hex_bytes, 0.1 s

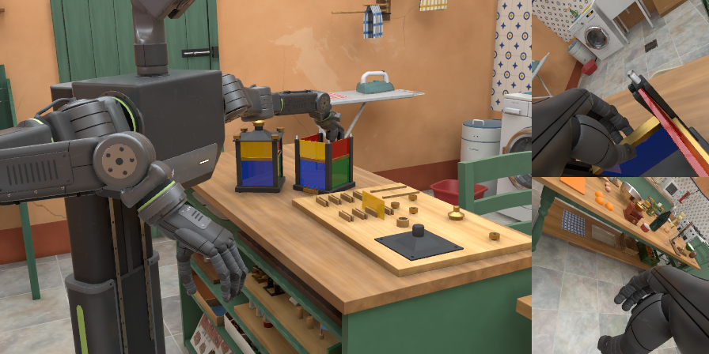R -83 346 723, 0 100 0, 99 0 -17, 40, tips 13 13 104, 18 66 105, 3 66 106, -10 66 102, -23 68 92. L 220 450 1961, 0 100 0, -63 0 -78, 7, tips 12 -29 105, 21 -48 106, 4 -49 105, -9 -36 47, -18 -35 42. Base. Camera 572, -1 26 96, 100 3 0

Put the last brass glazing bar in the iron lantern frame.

8008008008008008007F98008008008008008008008008008008008008008008007FB7F97F6800800800FFF7F387381A80D7DA80D8007E680D800800800800800800800800800
